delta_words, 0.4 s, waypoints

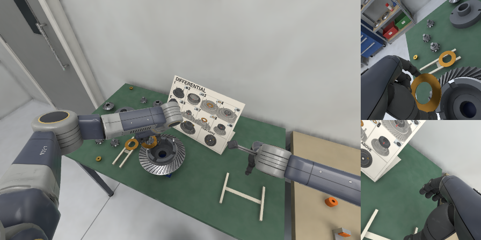R 270 580 308, 0 100 0, 47 0 88, 83, tips 15 -2 124, 21 96 125, 4 96 125, -13 97 121, -27 96 107. L -136 594 418, 0 100 -1, 96 0 -29, 49, tips 16 -3 124, 16 -89 125, 6 -45 64, -10 -42 57, -22 -41 52. Base. Camera 800, 0 74 67, 100 0 0

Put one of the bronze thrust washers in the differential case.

R right 1 tipaway 0t500501501i500500500m500500500r500500500l500502500 L right 46 down 54 away 23 cw 5 close 15t500493500i500507501m500500500r500501500l501501500 B500500501
